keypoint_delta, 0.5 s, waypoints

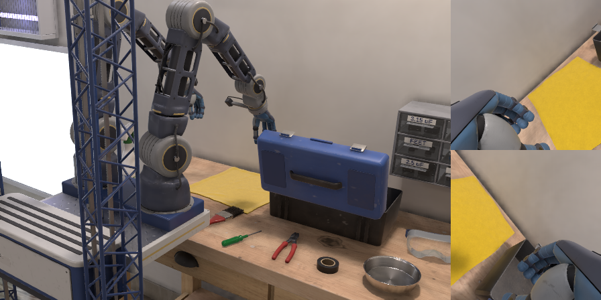R 131 522 1619, -4 99 -14, 60 13 79, 32, tips 13 17 104, 18 61 105, 3 62 105, -10 62 102. L -93 489 1782, 7 98 -20, -54 -13 -83, 32, tips 13 -17 105, 18 -61 105, 3 -62 105, -10 -62 102. Camera 1671, 1 33 95, 100 -3 0

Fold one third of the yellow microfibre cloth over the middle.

R467664511503510533509496541t500500500i500501500m500500500r500500500 L499689506504512537475501541t500500499i500499500m500500500r500500500
